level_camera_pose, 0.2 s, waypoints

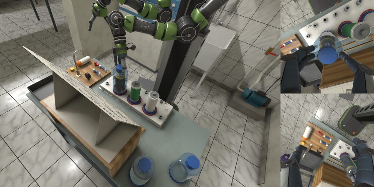R -196 445 889, 0 100 0, 100 0 1, 126, tips 0 -75 145, 12 74 146, -12 74 146. L -51 516 623, -1 100 0, 41 0 -91, 64, tips 0 41 145, 12 -40 147, -12 -40 146. Base. Camera 750, 9 76 65, 99 -12 0
R451611472500600500600500501126t500500500i500500500m500500500 L487629406499600500541500409064t500500500i500500500m500500500 B500500500

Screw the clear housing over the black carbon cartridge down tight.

L487629406499600500541500409054t500495500i500505500m500505500
